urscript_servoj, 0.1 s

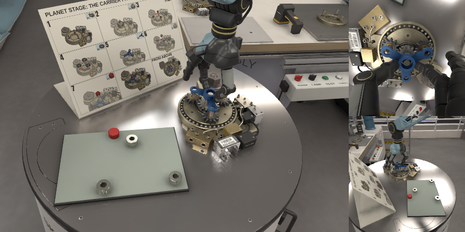R joints -32 52 16 67 -15 62 -66, 703 551 86, 1 1 -100, -42 91 0, 32, tips 0 -29 175, 30 95 176, 0 26 178, -30 94 176. Torso joints 625. Base. Camera 508 -99 584, 10 73 -67, 99 -8 7
servoj([-0.5568, 0.9135, 0.2879, 1.1654, -0.2586, 1.0842, -1.1466])
rq_move(201)
set_thumb([0.000, -0.029, 0.175])
set_index([0.030, 0.095, 0.176])
set_middle([0.000, 0.026, 0.178])
set_ring([-0.030, 0.094, 0.176])
set_torso([0.625])
set_base([0.000, 0.000, 0.0000])

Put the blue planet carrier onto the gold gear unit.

servoj([-0.5567, 0.9154, 0.2873, 1.1705, -0.2596, 1.0766, -1.1456])
rq_move(227)
set_thumb([0.000, -0.016, 0.171])
set_middle([0.000, 0.005, 0.170])
